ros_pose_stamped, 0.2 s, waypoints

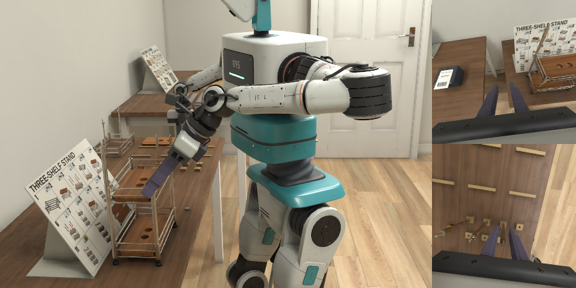R 114 -643 81, 0 0 -100, -88 47 0, 28. L 472 233 304, 57 -29 -77, -46 -89 0, 32. Base. Camera 690 1231 729, -34 -89 -31, -93 37 -4
right_pose: {position: {x: 0.1137, y: -0.6434, z: 0.0808}, orientation: {x: 0.517, y: -0.856, z: -0.001, w: 0.001}}
right_gripper: {position: 0.0277}
left_pose: {position: {x: 0.4720, y: 0.2331, z: 0.3038}, orientation: {x: 0.913, y: -0.221, z: 0.333, w: 0.081}}
left_gripper: {position: 0.0324}
base: {forward: 0.0000, left: 0.0000, turn_left: 0.000}

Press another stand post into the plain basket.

right_pose: {position: {x: 0.1142, y: -0.6432, z: 0.0807}, orientation: {x: 0.517, y: -0.856, z: -0.001, w: 0.000}}
left_pose: {position: {x: 0.4719, y: 0.2331, z: 0.3038}, orientation: {x: 0.913, y: -0.221, z: 0.333, w: 0.081}}
base: {forward: -0.0001, left: 0.0000, turn_left: 0.000}
